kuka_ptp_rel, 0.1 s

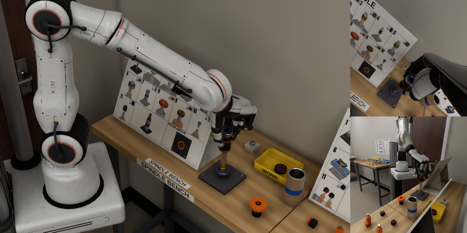R joints 18 -4 129 37 49 -102, 517 -10 167, 2 3 -100, 80 60 4, 26, tips 21 41 177, 34 88 178, 9 89 178, -15 61 79, -31 60 72. Torso joints 579. Base. Camera 23 -1036 1078, 25 76 -60, 95 -31 1

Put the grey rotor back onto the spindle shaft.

PTP_REL {A1 0.06, A2 0.29, A3 0.25, A4 0.58, A5 -0.36, A6 -0.58}
GRIP(11.2)
